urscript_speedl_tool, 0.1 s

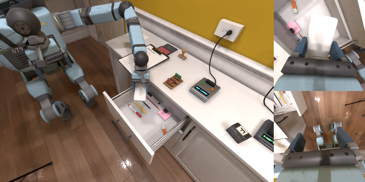R -331 333 388, 0 100 0, -79 0 -61, 94. L 11 569 473, -2 93 -38, -100 2 9, 67. Camera 818, -1 78 63, 100 2 0

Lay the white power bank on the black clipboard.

speedl(in_tool([0.000, 0.000, 0.000, 0.00, 0.00, 0.00]), a=5) # right
rq_move(0) # right
speedl(in_tool([-0.153, 0.034, -0.128, -0.24, -0.03, 0.63]), a=5) # left
rq_move(99) # left
